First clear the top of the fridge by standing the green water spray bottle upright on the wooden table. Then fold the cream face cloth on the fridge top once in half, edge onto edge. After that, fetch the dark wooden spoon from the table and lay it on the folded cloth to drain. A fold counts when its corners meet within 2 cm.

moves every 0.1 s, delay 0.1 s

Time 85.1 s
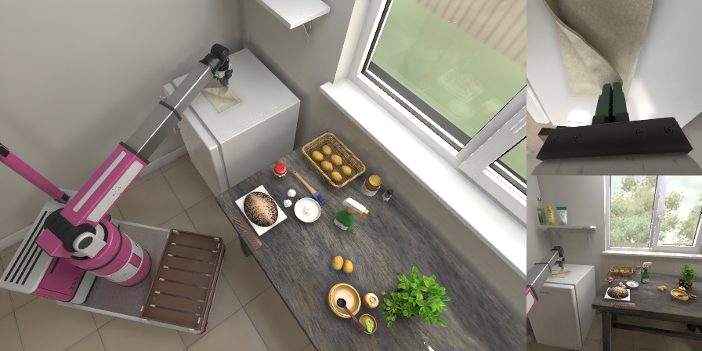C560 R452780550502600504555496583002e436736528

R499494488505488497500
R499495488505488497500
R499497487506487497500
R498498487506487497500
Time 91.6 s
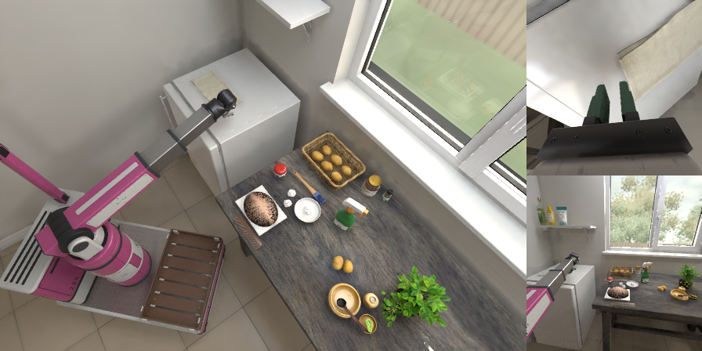C560 R456784507486589543473455585023e444745470

R516483487493510498500
R517485485493510499500
R517486483494510499500
R517486483494509498500
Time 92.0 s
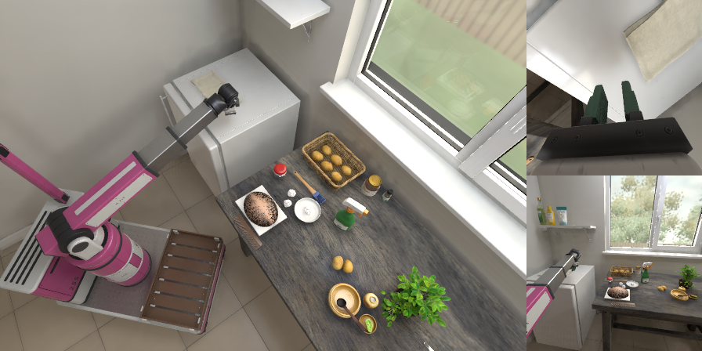C560 R463777501494594535485465592025e447738468

R517487482494509499500
R518488481495509499503
R518489481495509499500
R517490481495508500504
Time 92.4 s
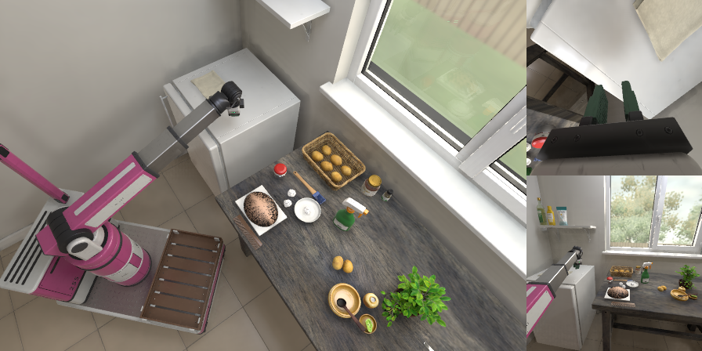C560 R470773494500596527498473596028e452732465

R515492482496507500500
R513494484497506500500
R510495487497505500500
R508496489498504500500
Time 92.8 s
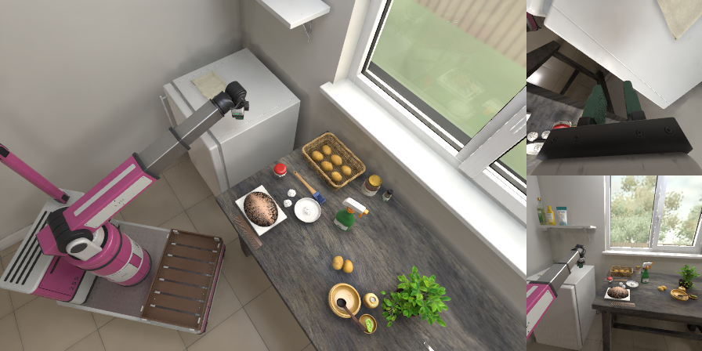C560 R476770488502597523506477597029e455730462

R506497492499502500500
R503498495499501501500
hold
R501499499
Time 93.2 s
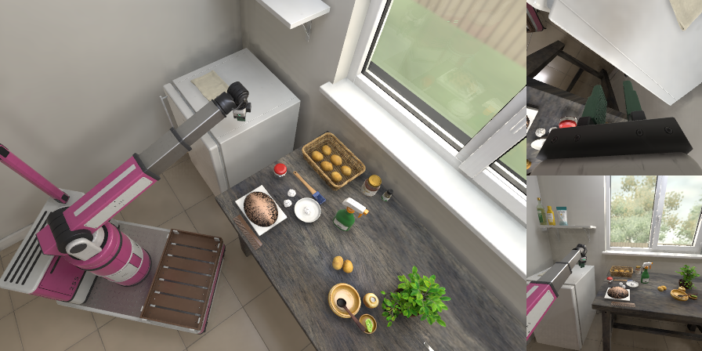C560 R478770485502598521510479597029e458729460

hold
hold
R502498495500501500500
R504497490500501500504
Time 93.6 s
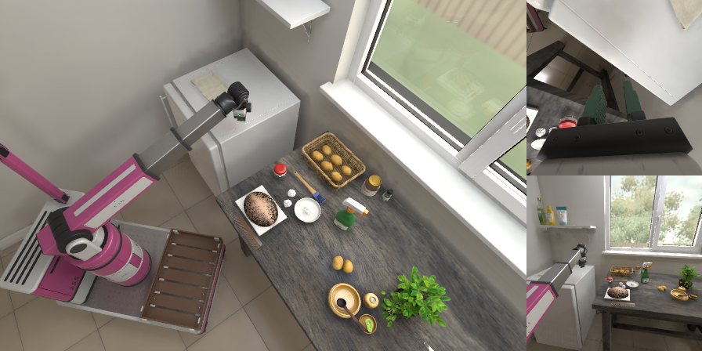C560 R478770485502598521510479597029e458729460

R508496482499502500500
R512496474499504500500
R517496465498505500500
R520496458498506501500
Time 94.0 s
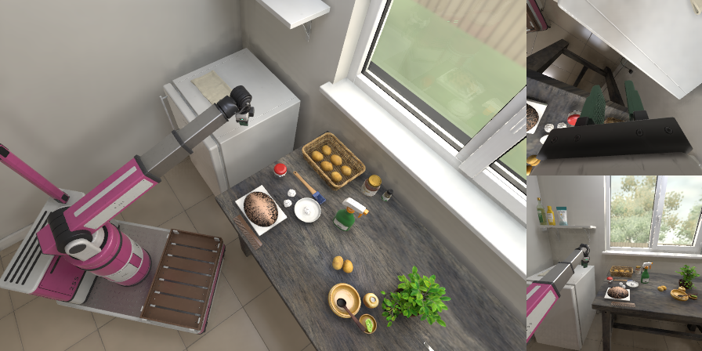C560 R483769474503598519515481597033e462728451

R522496456498507501500
R523497455498507500500
R524497455497506500500
R523496454497506501500
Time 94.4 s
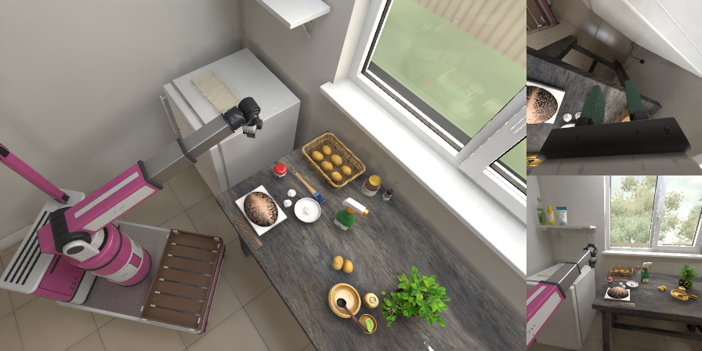C560 R493768454503599515525485596033e470727436

R522495455497507501500
R521495455497507501504
R522496455498507500500
R523496455498507500500
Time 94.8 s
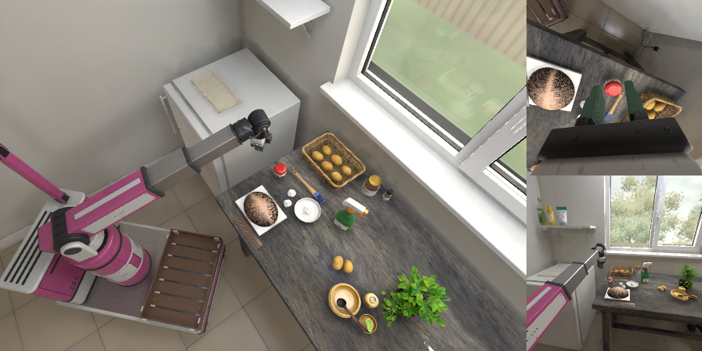C560 R501766437503599512534488593037e477725424

R522496455497506501500
R521496457497506501500
R518497463498506500500
R515497471498504500500
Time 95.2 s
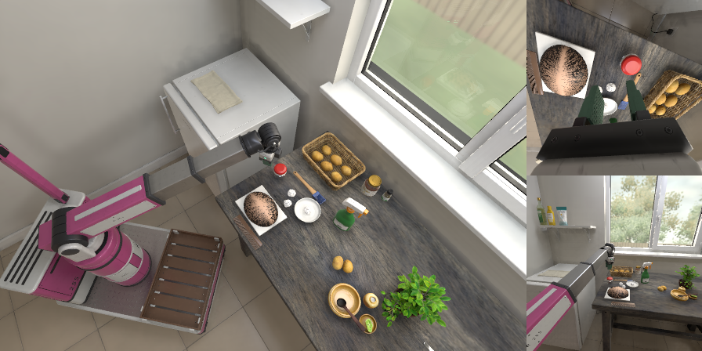C560 R512765417503600508544492590037e487724406

R509497481499503500503
R505498488499502500500
hold
R501499498500500500495
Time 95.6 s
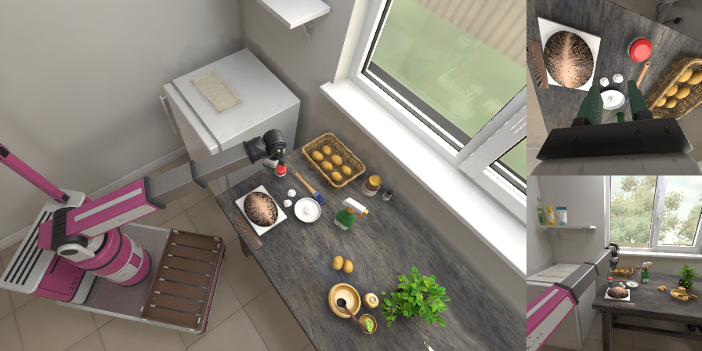C560 R514764411503600506546493588040e490723401

hold
hold
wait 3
R501499498
R502499495
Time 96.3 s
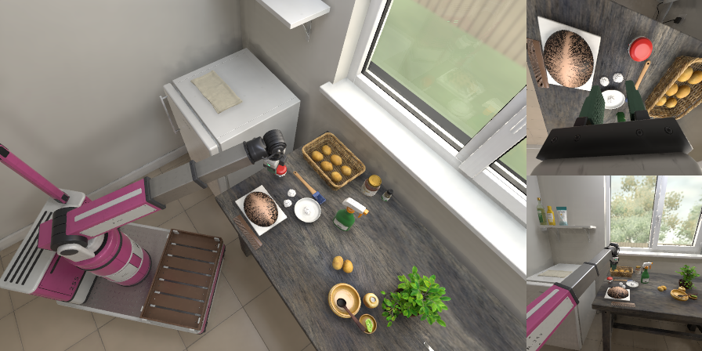C560 R514764411503600506546493588035e490723401

R504499491499501500500
R507499487499502500500
R509499482499503499500
R511499478499503499500
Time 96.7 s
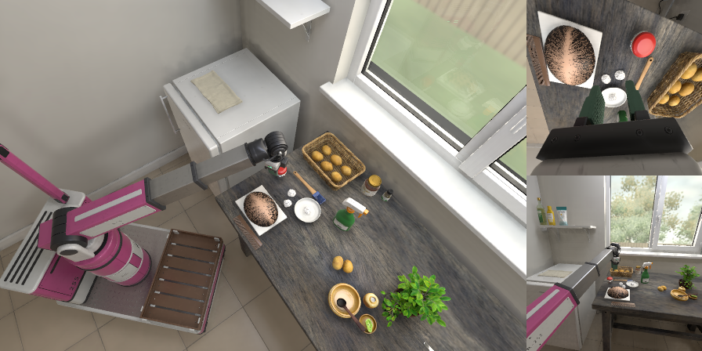C560 R517764407503600505548494588035e492723397

R512500474499503499500
R515500470498504499500
R517500464498505499500
R519500460498505499500
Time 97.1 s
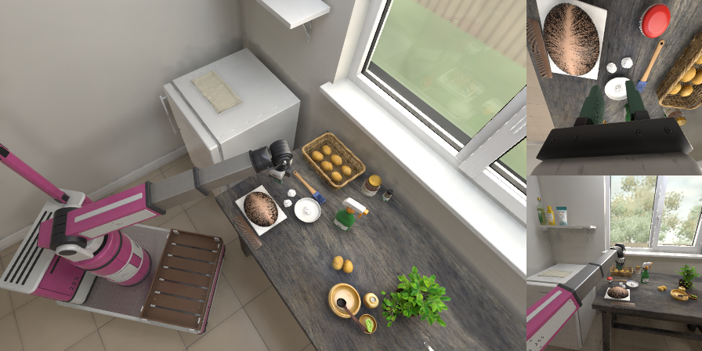C560 R523765395505600503553495585035e498723387

R521500457498505499500
R523500457497506498500
R523501456497506498500
R522502454497505498500
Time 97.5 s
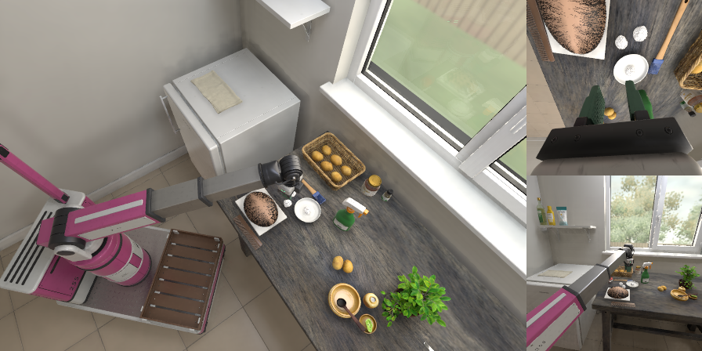C560 R531765379507600500559496581035e504724376

R522503455497505498500
R522503456497505499500
R523503455497505499500
R523504455498505498500
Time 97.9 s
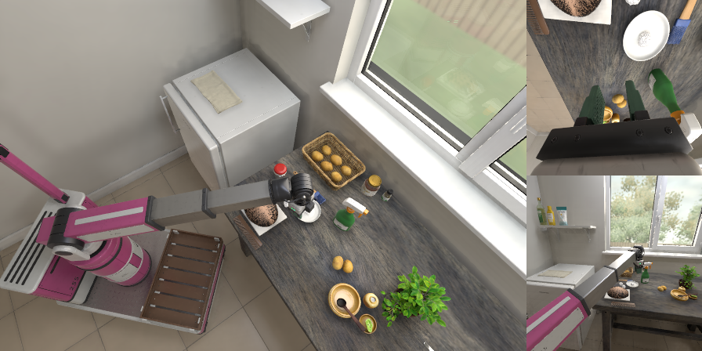C560 R542767357509599494566499575035e514725357

R521505454498506498500
R520505454497505498500
R522505455497505498500
R523505455497505498500
